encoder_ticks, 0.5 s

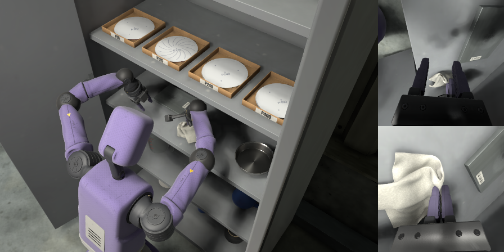R joints 111 1 -90 50 -79 67 -102, 531 81 37, 23 41 -88, 45 76 47, 3. L joints 143 61 -119 92 109 -74 -66, 464 252 82, 31 -18 -93, 95 -3 32, 37. Torso joints 131. Camera -225 -531 1110, 51 42 -75, 63 -78 0
3314,2062,1025,2614,1146,2809,887,3,3675,2744,695,3095,3286,1210,1292,37,131

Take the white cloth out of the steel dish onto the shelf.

3305,1975,1028,2467,1154,2831,816,1,3675,2744,695,3095,3287,1210,1292,37,131
